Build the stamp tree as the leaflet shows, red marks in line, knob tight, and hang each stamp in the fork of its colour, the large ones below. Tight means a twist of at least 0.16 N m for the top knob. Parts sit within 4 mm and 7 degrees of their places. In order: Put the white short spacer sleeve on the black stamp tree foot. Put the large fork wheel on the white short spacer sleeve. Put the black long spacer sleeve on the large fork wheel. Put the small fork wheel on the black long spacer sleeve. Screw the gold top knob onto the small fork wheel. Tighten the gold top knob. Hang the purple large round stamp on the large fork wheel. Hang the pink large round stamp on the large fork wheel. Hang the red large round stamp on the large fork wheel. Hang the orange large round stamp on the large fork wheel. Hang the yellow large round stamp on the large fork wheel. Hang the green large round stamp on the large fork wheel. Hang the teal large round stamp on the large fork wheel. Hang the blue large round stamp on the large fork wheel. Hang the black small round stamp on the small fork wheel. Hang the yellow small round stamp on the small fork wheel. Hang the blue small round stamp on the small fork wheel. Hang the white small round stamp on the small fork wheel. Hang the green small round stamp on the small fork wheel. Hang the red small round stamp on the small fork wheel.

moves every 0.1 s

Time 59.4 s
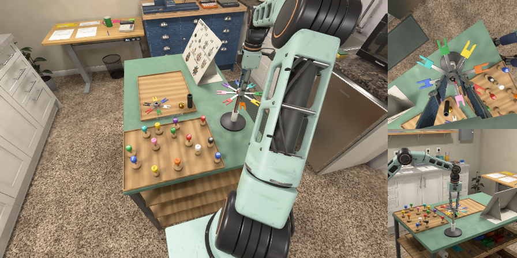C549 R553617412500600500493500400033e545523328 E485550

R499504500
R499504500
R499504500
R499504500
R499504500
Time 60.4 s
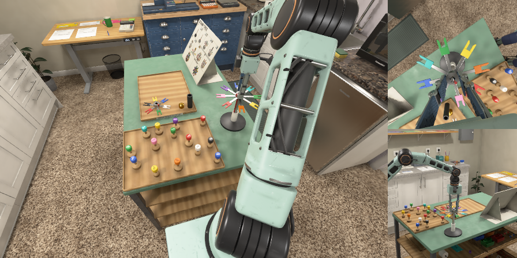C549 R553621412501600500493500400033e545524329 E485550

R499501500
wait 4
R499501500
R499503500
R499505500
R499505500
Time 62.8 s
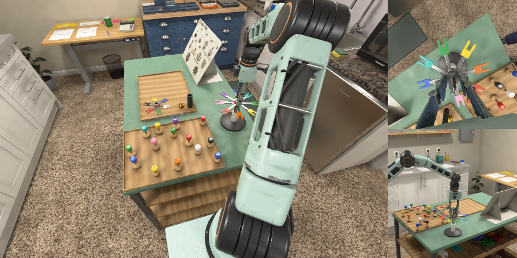C549 R553632412500600500493500400033e546527331 E485550

R501505500
R501505500
R500505499
R500505499
R500505500
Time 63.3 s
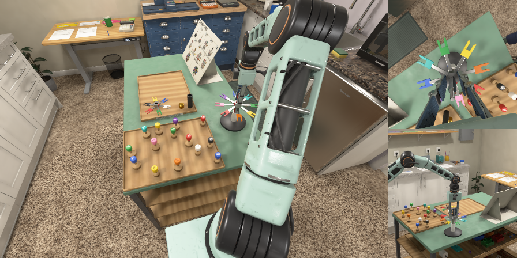C549 R553635412500600500493500400033e546528332 E485550

R500506500
R500506500
R500505500
R500504500
R500504500
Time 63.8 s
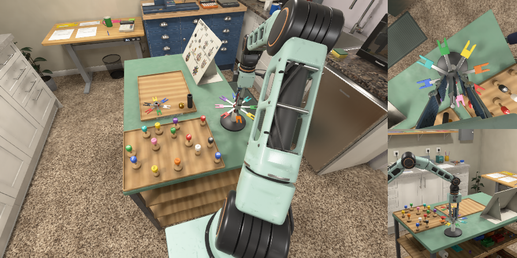C549 R553638412500600500493500400033e546529333 E485550

R500505500
R500505500
R500505500
R499504500
R499505500
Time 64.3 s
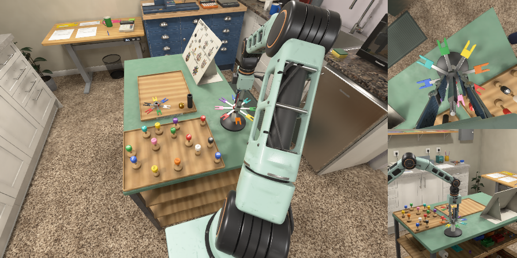C549 R553641412501600500493500400033e546530334 E485550

R500505500
R500505500e504503502
R500505500
R500505499
R500505500
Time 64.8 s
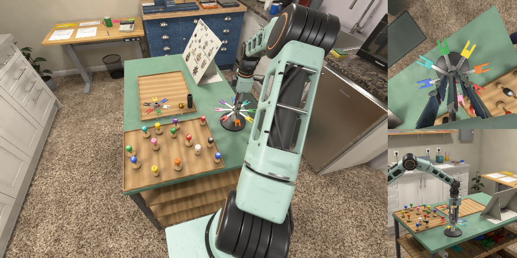C549 R553644412500600500493500400033e547531335 E485550

R500504500
R501505500
R501505500
R501504500
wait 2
R500500500
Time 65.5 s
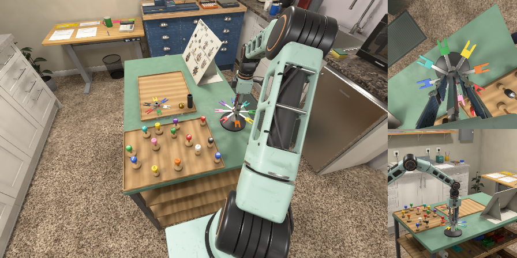C549 R553646412500600500493500400033e548532336 E485550

hold
hold
hold
R500501501500500500517
hold
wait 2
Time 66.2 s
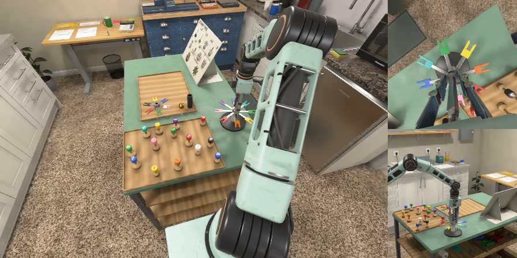C549 R553646412500600500493500400033e548532336 E485550

hold
hold
hold
R500499499
hold
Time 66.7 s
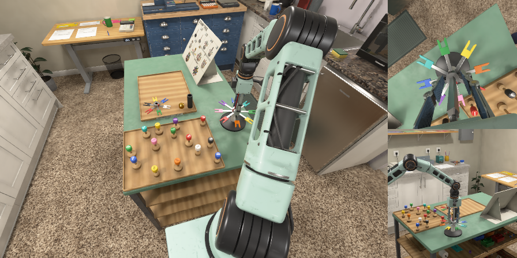C549 R553646412500600500493500400050e548532336 E485550

hold
hold
R499492500
R496482499
R486472500500497499500
R476468502501494498500
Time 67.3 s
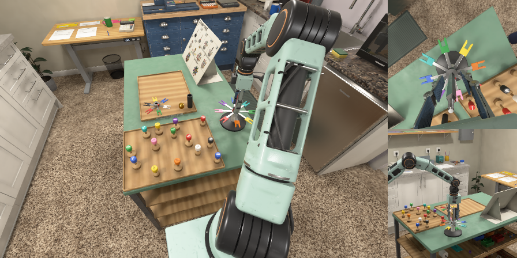C549 R550639412501600500495500400050e545529334 E485550

R468469503502491498500
R466475503502489498500
R469481504503487497500
R474489504504485496500
R477496505504483496500
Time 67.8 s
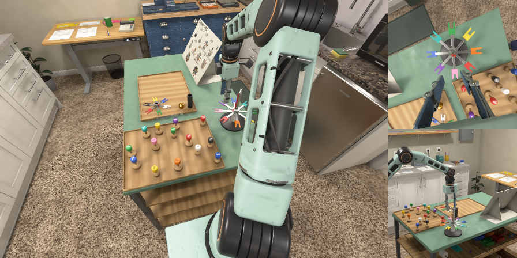C549 R535627413505600506514505401050e537522329 E485550

R480501507504483496500
R483505508504483496500
R484506507504483497500e498500500
R485505507504483497500
R486505507505483496500
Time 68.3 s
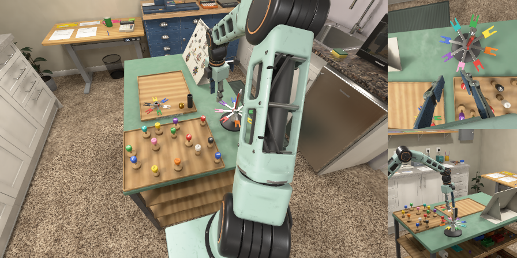C549 R524628417509598516548510413050e533521329 E485550

R485505507505484496500
R485505507504483496500
R485505508504483497500
R485505507504483497500
R484505506505483496500
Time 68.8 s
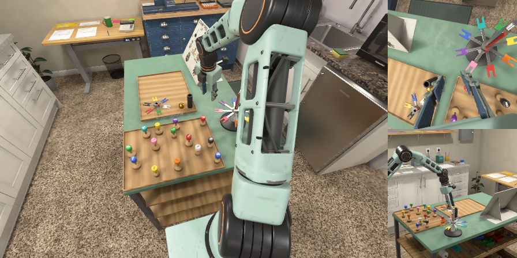C549 R516631421509596527574512434050e531521329 E485550

R484505507505483496500
R485505508504483496500
R486505509504484496500e501503503
R486506508504484496500
R486506507504483497500
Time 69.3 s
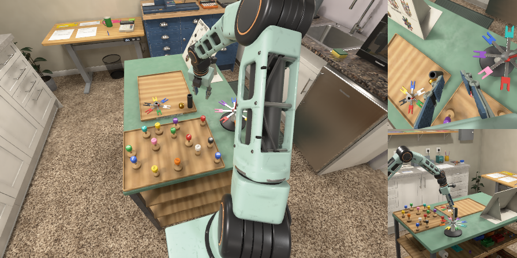C549 R508634425506593537592510461050e530522330 E485550

R484506507505483497500
R485505507505483496500
R484505506504483496500
R485505506504483496500
R486505507504484496500
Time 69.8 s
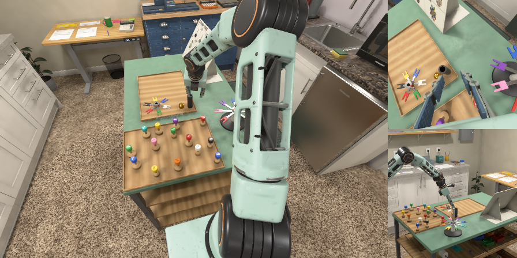C549 R500637429499589545600504493050e529524332 E485550

R486505507504484497500
R488504506504487498500
R492503503503491498500
R496501501
R499500501500499500500
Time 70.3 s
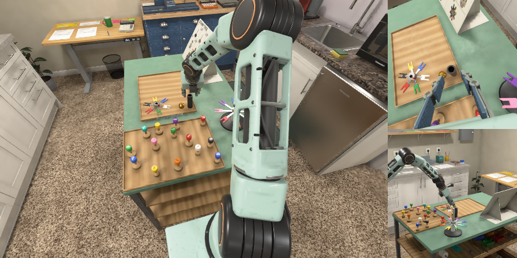C549 R494639431494587550599500513050e529525334 E485550

hold
R500500500
R500501500500500500494
R500505503
R499509507
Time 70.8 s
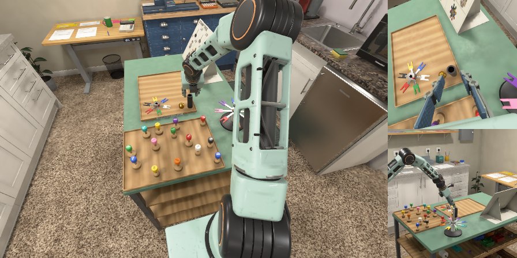C549 R495639432493587549599500513048e529526335 E485550

R498514510
R498518511
R499520514
R500519514501500500500
R499515510
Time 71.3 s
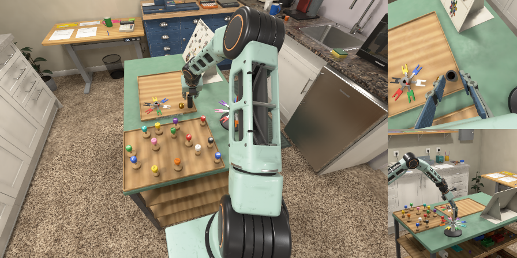C549 R494649439493587549599500514044e527535341 E485550

R499509505
R500504503
hold
hold
hold
R498499499500500501492
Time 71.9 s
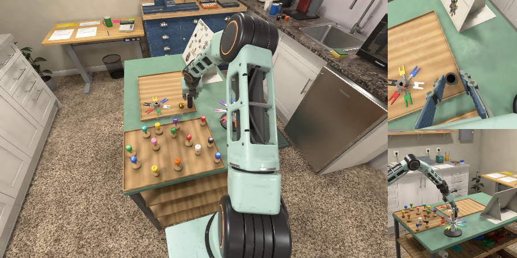C549 R494652440493586550599500514044e526537343 E485550

R497499499500500501480
hold
hold
hold
hold
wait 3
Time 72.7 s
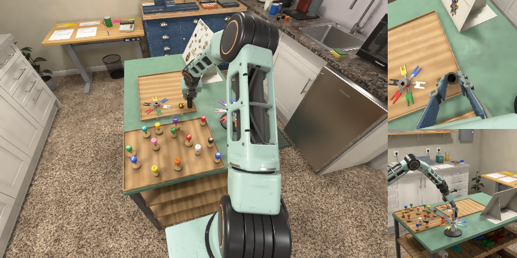C549 R493652440493586550599501514030e526537343 E485550

R500491500e506497498
R501480500
R501467500
R499459501
R499455500
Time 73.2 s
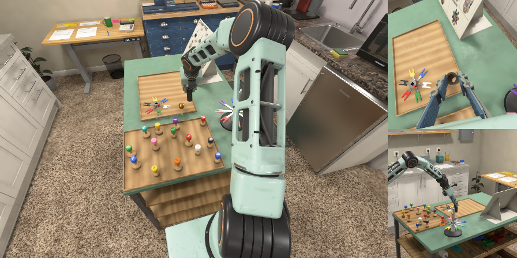C549 R493636440493586550599501513030e530531339 E485550

R501456499
R506458497500500500500
R512461494500501500500
R521466490500503500500e514482480
R529469486500504500500
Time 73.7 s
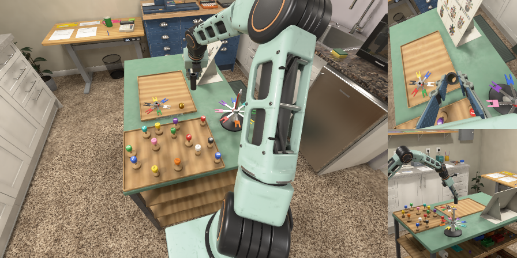C549 R500615436494586550599500511030e536522329 E485550

R533474484500504500500
R535476484499504500500
R534479484499504500500
R533479484499504500500
R533479483500505500500
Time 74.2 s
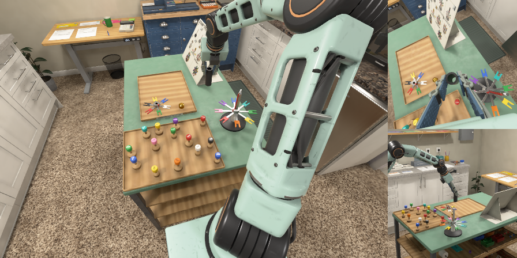C549 R518603427498586551600501503030e542512315 E485550

R533479483500505500500
R535480484500504500500
R536481484499504500500
R537483482499504500500
R537488481500504499500e507493478
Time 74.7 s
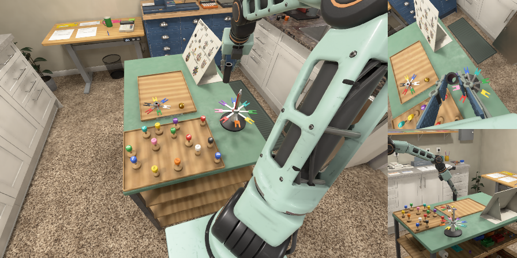C549 R537593418502586551600501495030e545506301 E485550

R538498481
R538508483499501500500
R529510487
R519508491
R508504495
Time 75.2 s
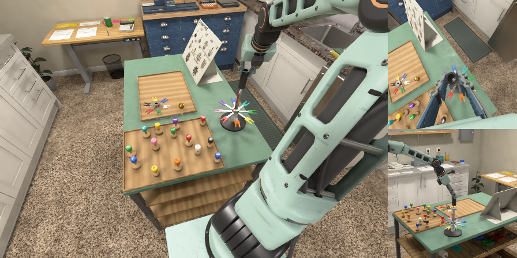C549 R552595411503586550600501494030e550504294 E485550

hold
hold
R500500501
R500502501
R500504502
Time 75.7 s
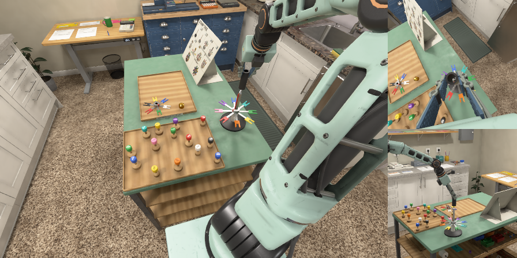C549 R553596411503587550600500494030e550504294 E485550

R499505502500500501500
R499505502
R500505501
R500505500
R499505499
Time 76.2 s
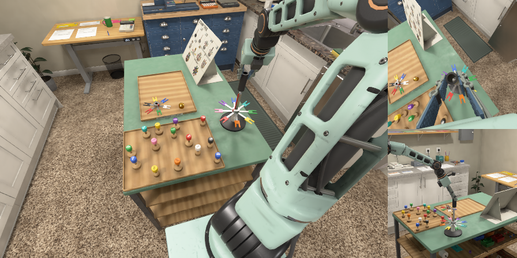C549 R552599411502587550600501493030e551505295 E485550

R499506499
R499506500499500500500
R500506500
R500506500
R500506500
